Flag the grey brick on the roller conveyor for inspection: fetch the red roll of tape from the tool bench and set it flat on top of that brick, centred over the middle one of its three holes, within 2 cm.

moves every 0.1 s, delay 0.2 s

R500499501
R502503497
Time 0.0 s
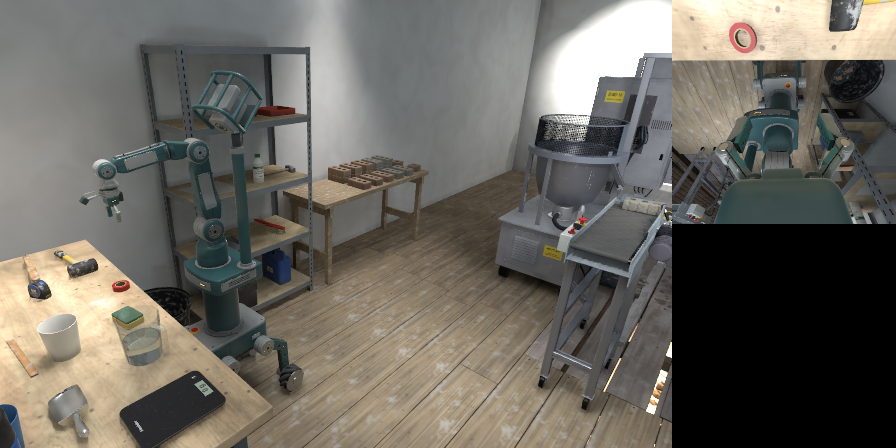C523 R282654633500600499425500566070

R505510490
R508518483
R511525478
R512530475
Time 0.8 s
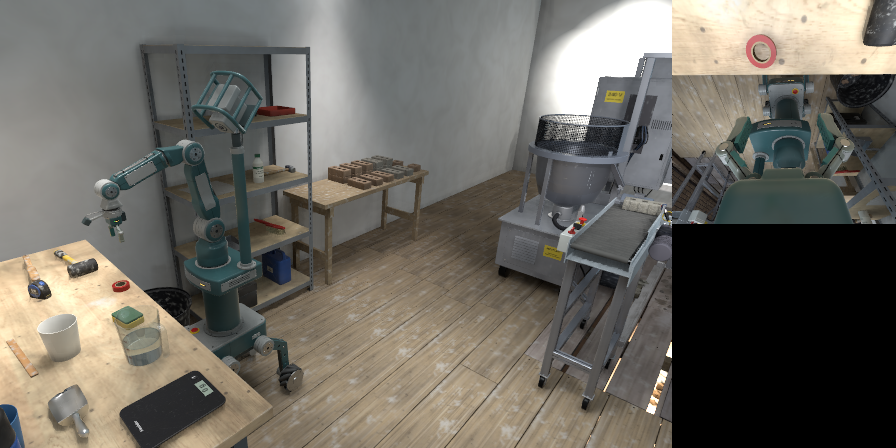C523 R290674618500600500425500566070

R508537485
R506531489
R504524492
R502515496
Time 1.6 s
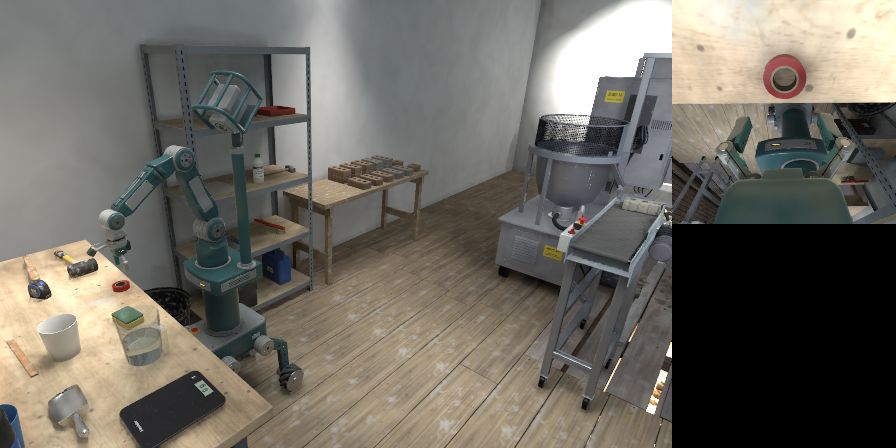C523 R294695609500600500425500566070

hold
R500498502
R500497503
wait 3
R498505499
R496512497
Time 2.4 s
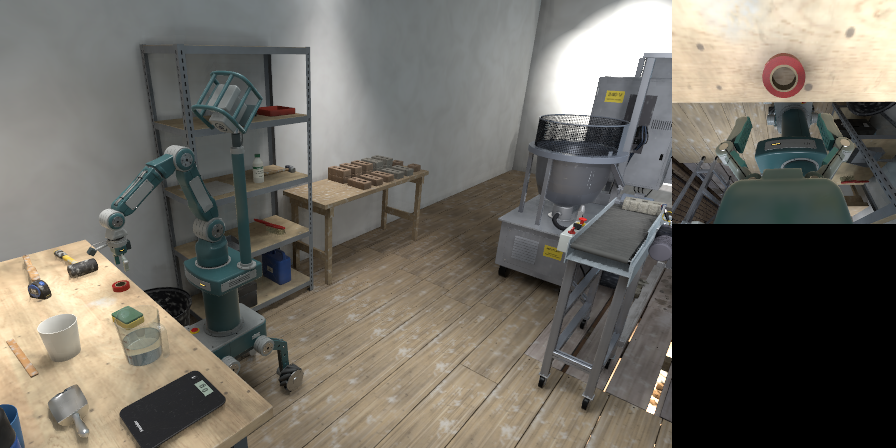C523 R294694609500600500425500566070

R494519495
R493522494
R494525496
R496525498
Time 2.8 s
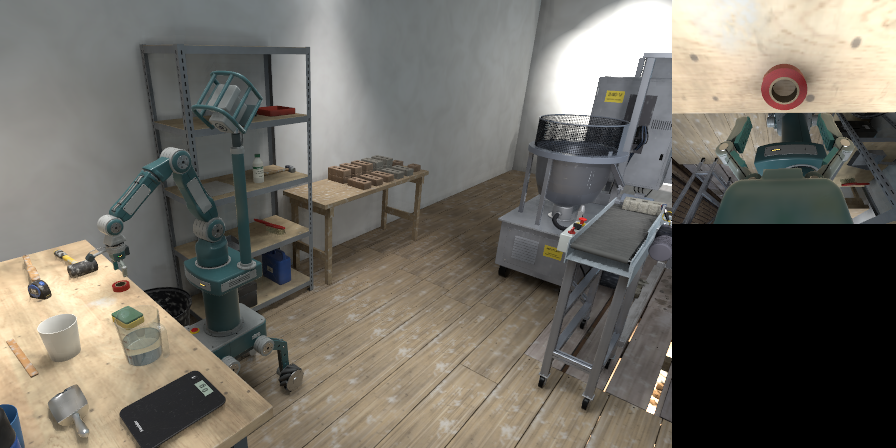C523 R291702607500600500425500566070

R499521500
R500516501
R500512501
R500507501
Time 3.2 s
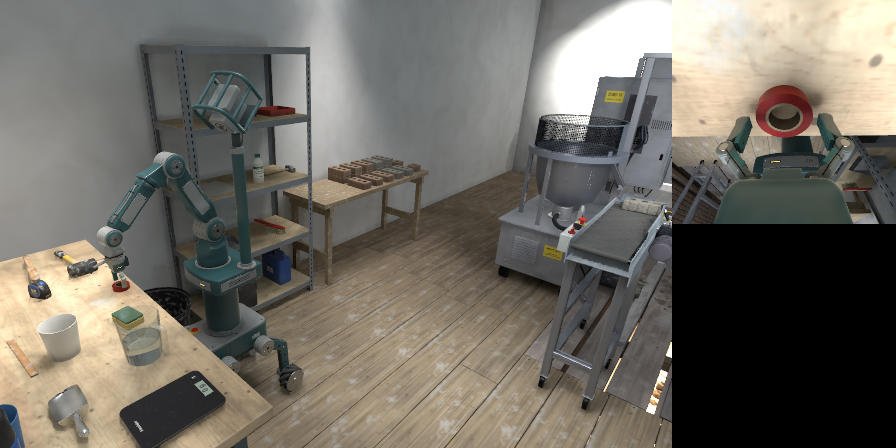C523 R290712606500600500425500566070

R500502501500500500500
hold
R500498501500500500479
hold
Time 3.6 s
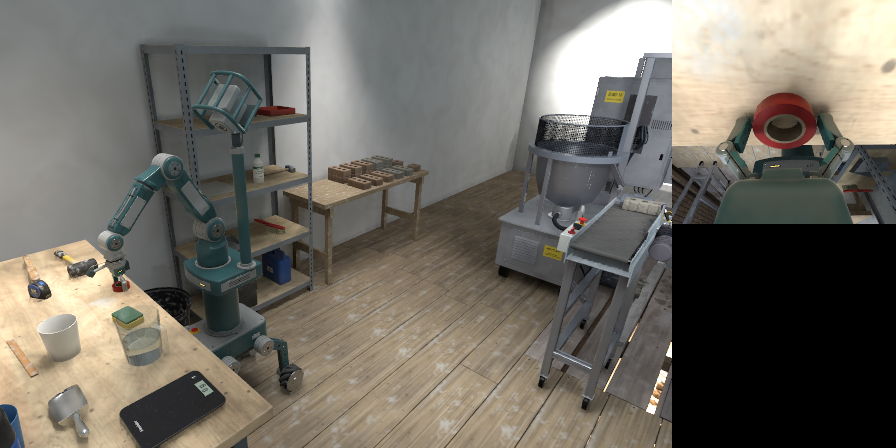C523 R290714606500600500425500566070

hold
hold
R500499502
hold
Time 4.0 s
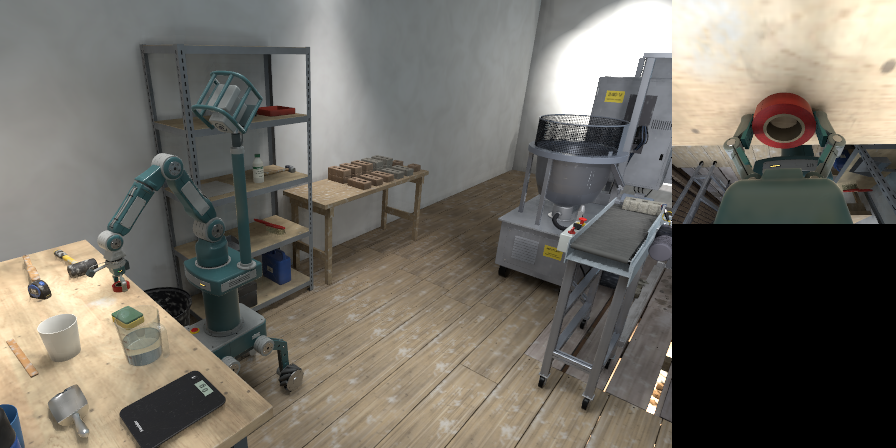C523 R290714606500600500425500566061

hold
R500490501
R500480501
R500469501
R499462501
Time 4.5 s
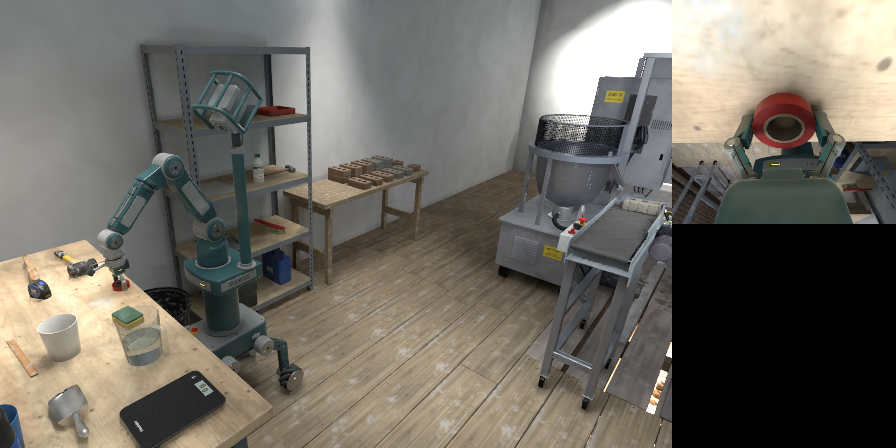C523 R290711606500600500425500566061

R497455500
R495452499
R491451498
R487452497
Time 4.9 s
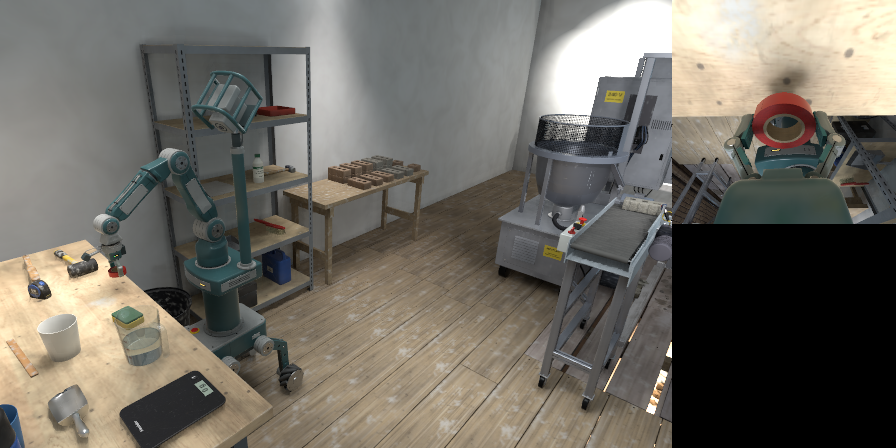C523 R289693605500600500425500566061

R484454495
R481456494
R476458493
R474460491
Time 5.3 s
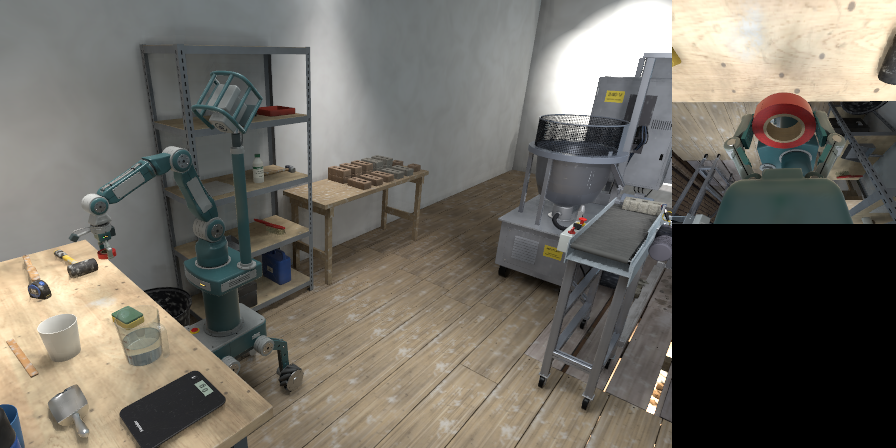C523 R282673603500600500425500566061

R472463490
R472466491
R476472493
R482478494
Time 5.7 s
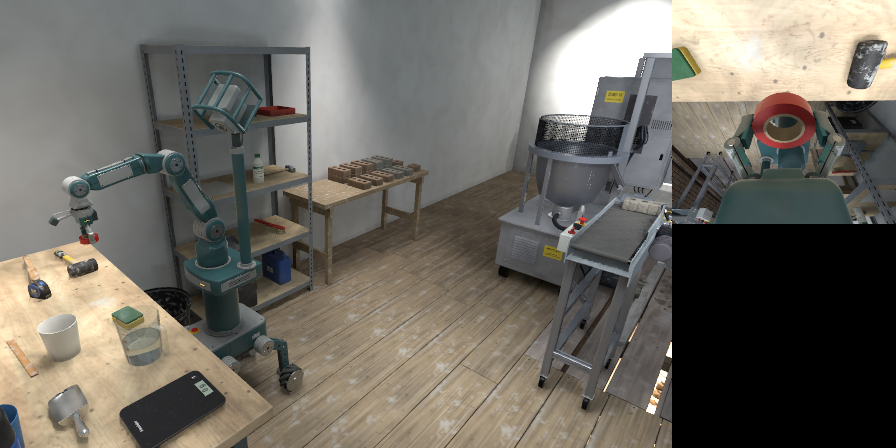C523 R271657598500600500425500566061

R490488497
hold
hold
R500499501
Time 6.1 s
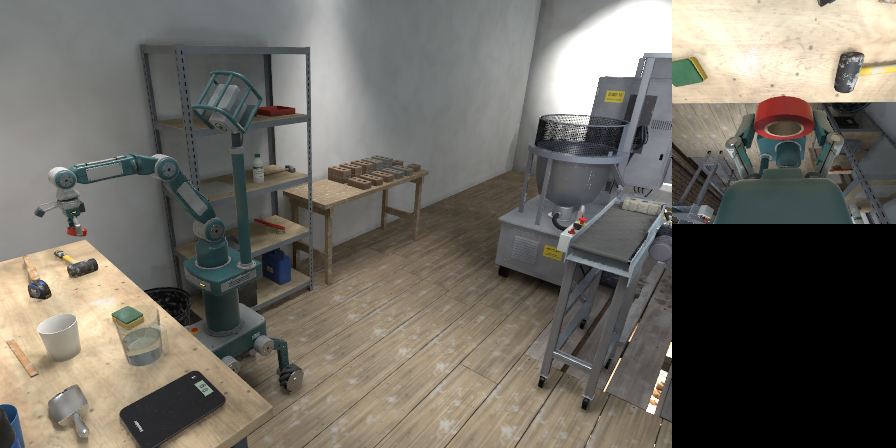C523 R266651596500600500425500566059

hold
hold
R503508502503500498500
R506519503506500495500
